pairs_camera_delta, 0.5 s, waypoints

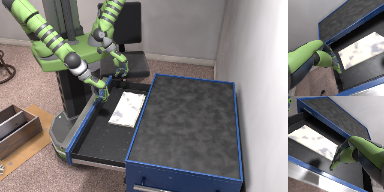R -232 23 1393, -3 80 60, 98 15 -15, 11, tips 17 21 147, 15 61 144, 6 33 79. L -142 -124 1566, -4 80 60, -98 -16 14, 11, tips 16 -21 147, 15 -61 144, 6 -33 80. Camera 1835, 0 -80 -60

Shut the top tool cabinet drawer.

R: position x=-117 y=-27 z=+31 rotation rx=+0.0 ry=+0.7 rz=-0.9 grip=-3 thumb thumb_x=-1 thumb_y=+0 thumb_z=-1 middle middle_x=+0 middle_y=+1 middle_z=+2 | L: position x=+5 y=-54 z=-11 rotation rx=+0.2 ry=+0.0 rz=+0.0 grip=-3 thumb thumb_x=-1 thumb_y=+0 thumb_z=-1 index index_x=+0 index_y=+0 index_z=+0 middle middle_x=+0 middle_y=+0 middle_z=+2
